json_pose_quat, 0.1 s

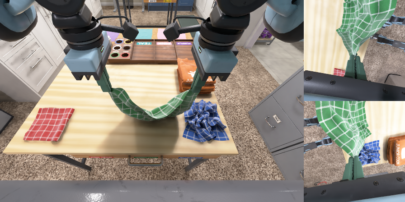R 426 -119 1038, 0 1 -100, 100 0 0, 2. L 429 123 1038, 1 0 -100, -100 1 -1, 2. Base. Head 0 53. Camera 198 0 1276, 61 0 -80, 0 -100 0
{"right": {"position": [0.426, -0.119, 1.038], "rotation": [0.001, -0.709, -0.706, -0.003], "gripper": 0.002}, "left": {"position": [0.429, 0.123, 1.038], "rotation": [0.000, -0.704, 0.710, -0.003], "gripper": 0.002}, "base": [0.000, 0.000, 0.000], "head": [0.000, 0.921]}

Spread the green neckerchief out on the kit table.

{"right": {"position": [0.427, -0.125, 1.069], "rotation": [0.001, -0.709, -0.706, -0.001], "gripper": 0.004}, "left": {"position": [0.428, 0.127, 1.069], "rotation": [0.000, -0.704, 0.710, -0.001], "gripper": 0.005}}
